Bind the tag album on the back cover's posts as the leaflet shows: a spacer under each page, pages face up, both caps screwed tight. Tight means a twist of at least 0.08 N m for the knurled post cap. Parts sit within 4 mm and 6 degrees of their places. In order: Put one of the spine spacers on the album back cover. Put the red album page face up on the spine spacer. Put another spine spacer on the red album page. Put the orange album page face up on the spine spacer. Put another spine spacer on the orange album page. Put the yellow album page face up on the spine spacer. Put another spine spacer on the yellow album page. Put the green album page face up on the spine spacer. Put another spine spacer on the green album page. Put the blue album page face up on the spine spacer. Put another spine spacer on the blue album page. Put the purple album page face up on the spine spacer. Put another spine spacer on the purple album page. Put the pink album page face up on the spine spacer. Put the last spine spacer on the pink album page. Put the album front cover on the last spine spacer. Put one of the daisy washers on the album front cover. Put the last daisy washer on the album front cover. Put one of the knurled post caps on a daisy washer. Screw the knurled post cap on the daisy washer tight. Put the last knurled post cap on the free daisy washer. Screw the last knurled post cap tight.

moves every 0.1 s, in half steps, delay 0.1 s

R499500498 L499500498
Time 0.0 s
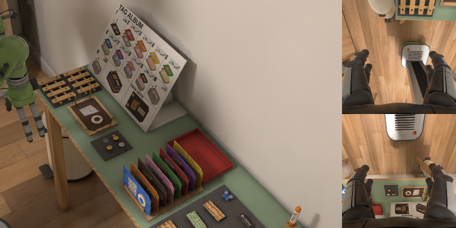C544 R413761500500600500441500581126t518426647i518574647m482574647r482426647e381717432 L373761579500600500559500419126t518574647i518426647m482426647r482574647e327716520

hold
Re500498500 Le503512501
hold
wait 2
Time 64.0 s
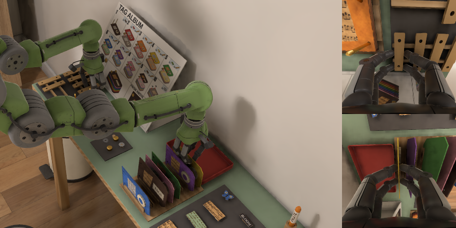C544 R537788498500600500419500441000t519492647i518507647m482508647r482491647e470712461 L450808595500600500441500581018t518516647i518483647m482483647r482517647e394736543

Rt500501500i500498499m500499500r500501500 Lt500498499i500503499m500503499r500497499
Rt500505497i500491495m500493496r500508496 Lt500493497i500511496m500511496r500490496
Rt500510494i500483491m500485492r500515492 Lt500488494i500518492m500518492r500483492
Rt500514493i500480489m500481490r500519490 Lt500487495i500519492m500519492r500481492
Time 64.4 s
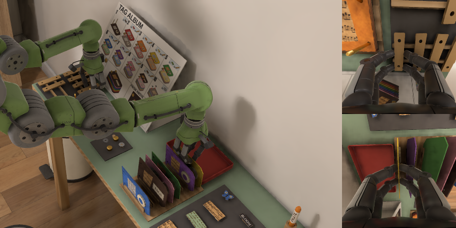C544 R537788498500600500419500441000t519493646i518506646m482506646r482493646e470712461 L450808595500600500441500581015t518515646i518484646m482484646r482515646e394736543

Rt500513494
Lt500488495
Rm500483491
hold
R497496499 L499496498
R497486499 L499484498
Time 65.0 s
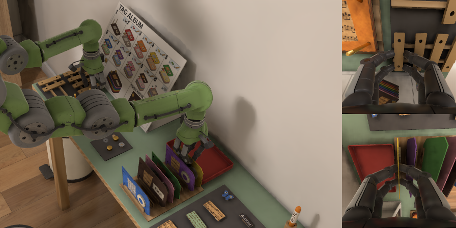C544 R537787498500600500419500441000t519493646i518506646m482506646r482493646e470712461 L450807595500600500441500581014t518515646i518484646m482484646r482515646e394736543

R497472499 L497470499
R497450497 L497450499
R495430497 L496432495
R492412507 L495420478
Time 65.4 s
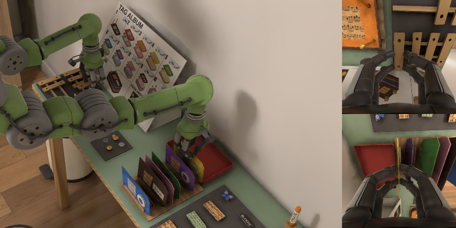C544 R537778498500600500419500441000t519493646i518506646m482506646r482493646e469711460 L450798595500600500441500581014t518515646i518484646m482484646r482515646e393735542

R483408520 L493422458
R465430542 L490448436
R449456564 L488480424
R446480569 L489502432
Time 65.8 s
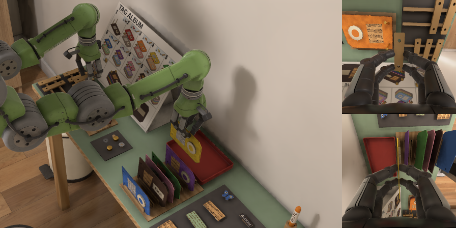C544 R529762509500600500419500441000t519493646i518506646m482506646r482493646e466706464 L448786581500600501441499580014t518515646i518484646m482484646r482515646e388737535

R453494563 L493512450
R466498546 L495520472
R479500528 L498524488
R489500512 L498516494
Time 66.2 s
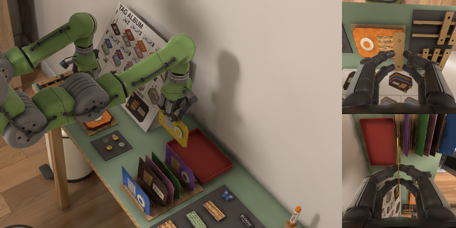C544 R523762518500600500419500441000t519493646i518506646m482506646r482493646e463706469 L447791576500600500441500581014t518515646i518484646m482484646r482515646e386739531

hold
R497496497
hold
hold
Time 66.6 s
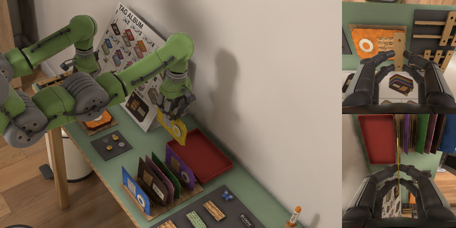C544 R522762518500600500419500441000t519493646i518506646m482506646r482493646e462706469 L447791576500600500441500581014t518515646i518484646m482484646r482515646e385739531

L500502500
L500506500498502501500
L497508499
L497508499
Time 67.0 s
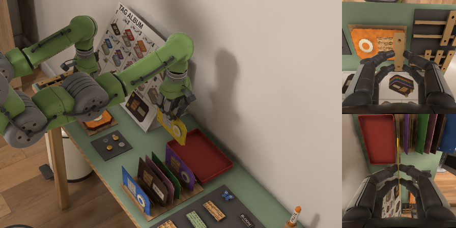C544 R522762518500600500419500441000t519493646i518506646m482506646r482493646e462706469 L448792576500600499441500581014t518515646i518484646m482484646r482515646e386739531

L497510497
L497508497
L497508499
L499508498
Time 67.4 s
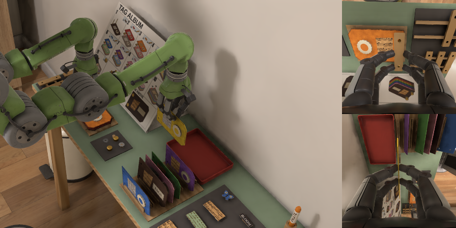C544 R522762518500600500419500441000t519493646i518506646m482506646r482493646e462706469 L447795576499600499441500581014t518515646i518484646m482484646r482515646e385740531

L499508498
L499508498
hold
hold
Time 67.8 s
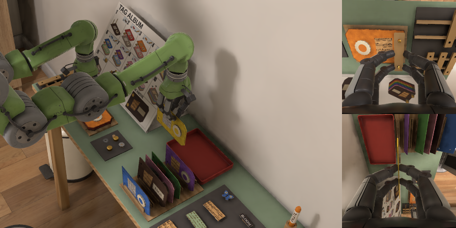C544 R522762518500600500419500441000t519493646i518506646m482506646r482493646e462706469 L448796576500600499441500581014t518515646i518484646m482484646r482515646e385740531

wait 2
L497508499
L497516499
L499520498
L500522500
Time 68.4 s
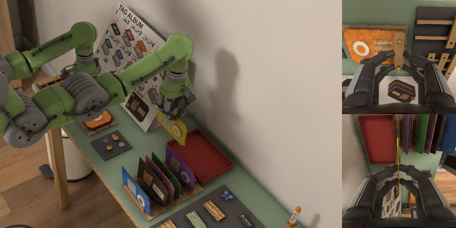C544 R522762518500600500419500441000t519493646i518506646m482506646r482493646e462706469 L447799576499600499441500581014t518515646i518484646m482484646r482515646e385741531

L497522499
L497516499t500491496i500514494m500514494r500487495
L499508498t500497499i500505499m500505499r500495499
Lt500501500i500499500m500499500r500501500
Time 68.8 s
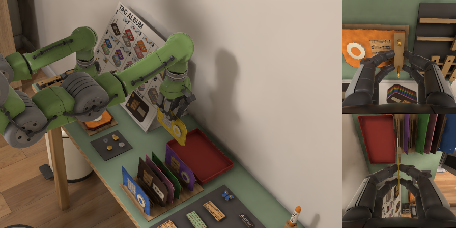C544 R522762518500600500419500441000t519493646i518506646m482506646r482493646e462706469 L447803576499600499441500581015t518515646i518484646m482484646r482515646e385741531

Lt500501500r500501500
Lt500502500i500498500m500498500r500502500
Lt500502500i500498500m500498500r500502500
Lt500504500i500496500m500496500r500504500
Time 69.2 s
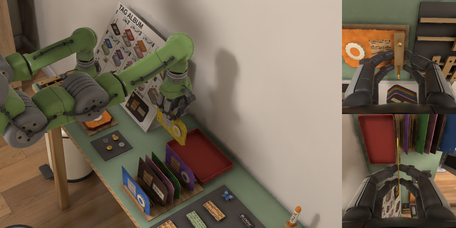C544 R522762518500600500419500441000t519493646i518506646m482506646r482493646e462706469 L448803576500600499441500581020t518518646i518482646m482482646r482518646e385741531

Li500497500m500497500
Lt500503500r500503500
Li500498500m500498500r500502500
Lt500501500
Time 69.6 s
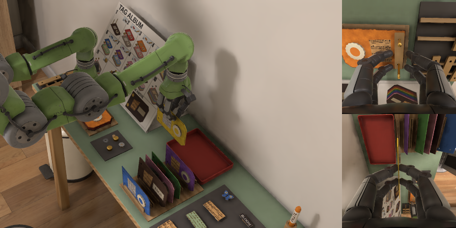C544 R522762518500600500419500441000t519493646i518506646m482506646r482493646e462706469 L448803576500600499441500581028t518522646i518478646m482478646r482522646e385741531

Lr500501500
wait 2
L495488497501500497500t500506500i500494500m500494500r500506500
L492472494505500494500t500512500i500489500m500489500r500512500
L486452490507500489500t500516500i500484500m500484500r500517500
L485438486508500487500t500518500i500482500m500482500r500518500
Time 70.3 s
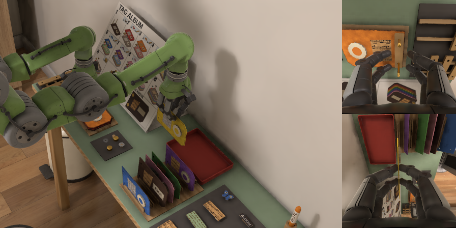C544 R522762518500600500419500441000t519493646i518506646m482506646r482493646e462706469 L446798575504600502441501581048t518533646i518468647m482468647r482532647e381742528

L491442478510500484500t500518500i500481500m500481500r500519500
R496498499 L499454469513502481500t500518500i500481500m500481500r500519500
R489500504499500503500 L504468465514504477500t500517500i500481500m500481500r500519500
R477500507497502505500 L509480463514506472500t500517500i500481500m500481500r500519500
